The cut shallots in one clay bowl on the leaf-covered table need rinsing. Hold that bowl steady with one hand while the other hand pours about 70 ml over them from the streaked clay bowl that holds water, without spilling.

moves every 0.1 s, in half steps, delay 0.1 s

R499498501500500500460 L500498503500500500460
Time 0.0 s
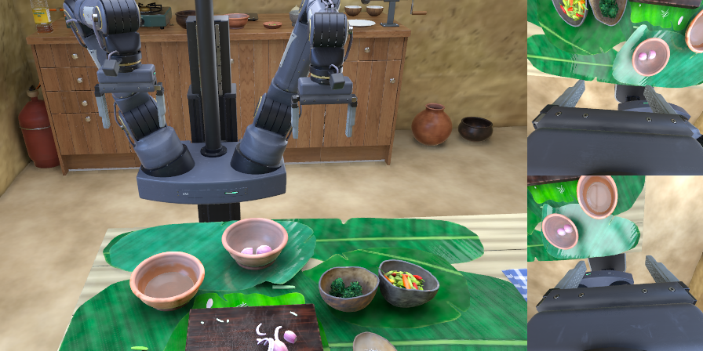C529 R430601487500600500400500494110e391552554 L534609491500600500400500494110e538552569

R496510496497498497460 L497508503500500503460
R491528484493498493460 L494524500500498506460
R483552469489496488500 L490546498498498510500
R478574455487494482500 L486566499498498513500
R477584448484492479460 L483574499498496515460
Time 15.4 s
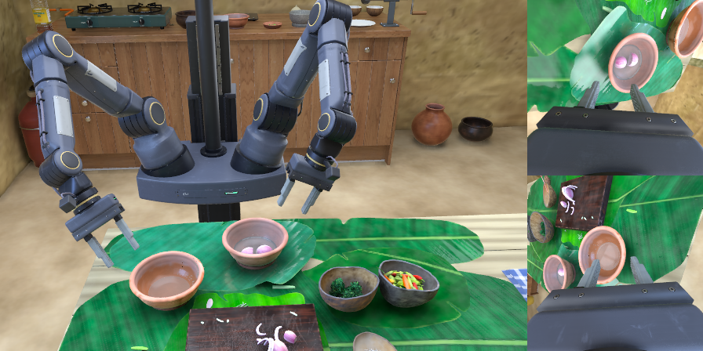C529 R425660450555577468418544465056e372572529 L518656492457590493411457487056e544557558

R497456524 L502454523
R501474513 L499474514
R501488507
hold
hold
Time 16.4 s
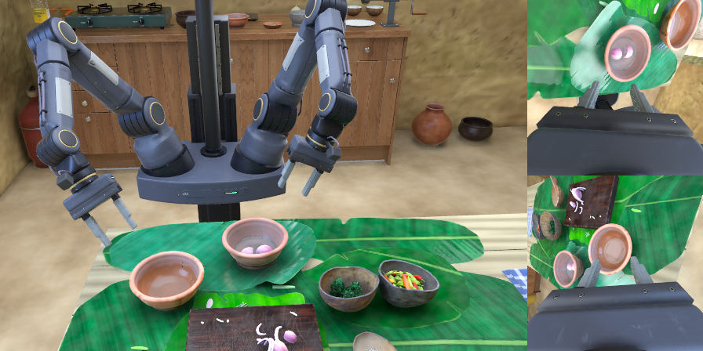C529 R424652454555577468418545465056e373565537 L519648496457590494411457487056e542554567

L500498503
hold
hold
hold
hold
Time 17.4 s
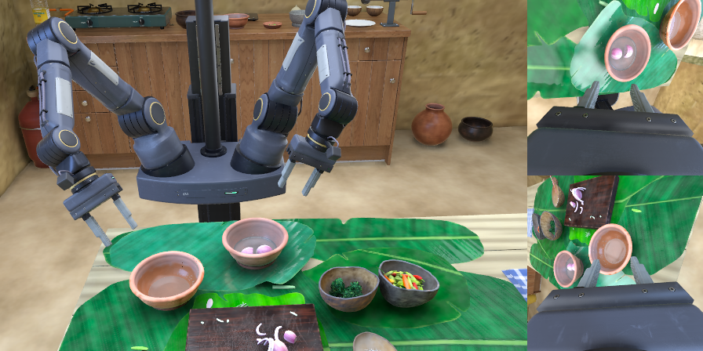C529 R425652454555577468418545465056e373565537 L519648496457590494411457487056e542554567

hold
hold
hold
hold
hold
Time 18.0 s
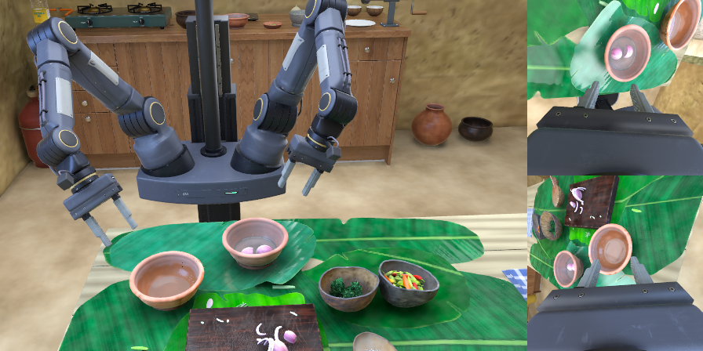C529 R425652454555577468418545465056e373565537 L519648496457590494411457487056e542554567

done
